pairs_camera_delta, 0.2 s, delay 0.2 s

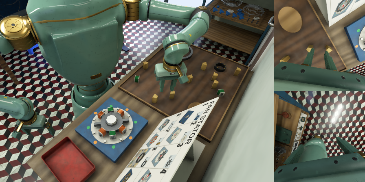R -478 205 911, -1 66 76, -100 -2 0, 110. L 125 -11 769, -2 66 75, -99 8 -10, 34. Base. Camera 1491, 1 -66 -75

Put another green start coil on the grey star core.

L: position x=+97 y=-16 z=+18 rotation rx=+0.0 ry=+0.3 rz=+0.4 | base forward=+0 left=+0 turn_left=+0.0
